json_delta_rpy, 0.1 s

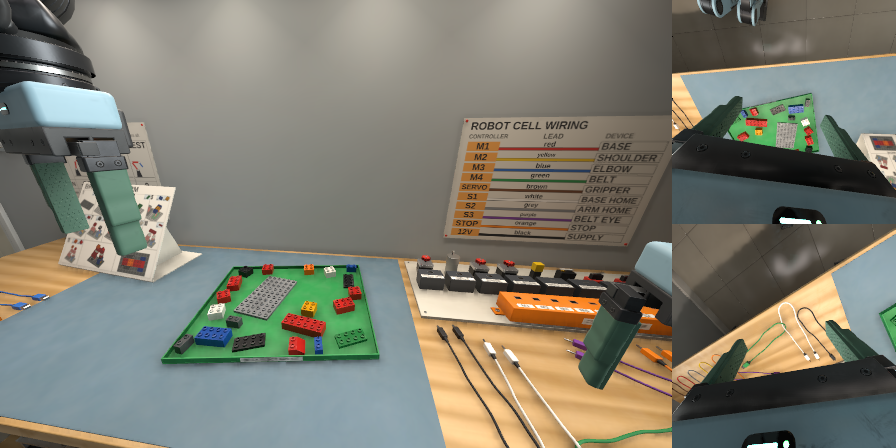R 480 -170 208, 0 0 -100, 0 100 0, 110. L 334 349 319, 0 0 -100, 0 100 0, 110. Base. Head 26 20. Camera 247 39 402, 85 41 -34, 43 -90 0

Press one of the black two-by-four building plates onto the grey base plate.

{"base": {"forward": 7.0, "left": 14.3, "turn_left": 1.4}}
